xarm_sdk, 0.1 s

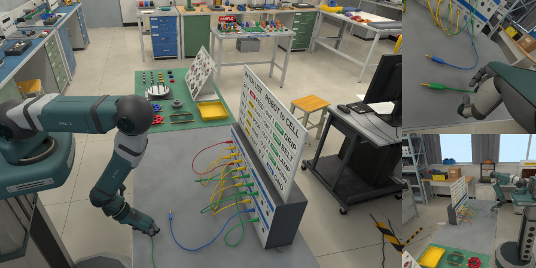R 332 -126 34, 6 8 -99, 81 -59 0, 14, tips 17 27 106, 17 68 108, 6 43 74. Base. Camera 333 -722 889, 27 77 -58, 95 -32 1
arm.set_servo_cartesian([332.0, -125.6, 33.8, 179.8, -5.8, 53.7])
arm.set_gripper_position(124)
arm.move_thumb(17.0, 26.6, 106.5)
arm.move_index(17.1, 67.9, 107.5)
arm.move_middle(5.9, 43.4, 73.9)
base.move(0.0, 0.0, 0.0)

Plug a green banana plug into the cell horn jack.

arm.set_servo_cartesian([333.2, -124.7, 32.7, 179.9, -5.8, 53.6])
arm.set_gripper_position(128)
arm.move_thumb(17.1, 26.6, 106.5)
arm.move_index(16.5, 68.5, 107.9)
arm.move_middle(5.7, 43.8, 74.6)
base.move(0.1, 0.0, 0.0)
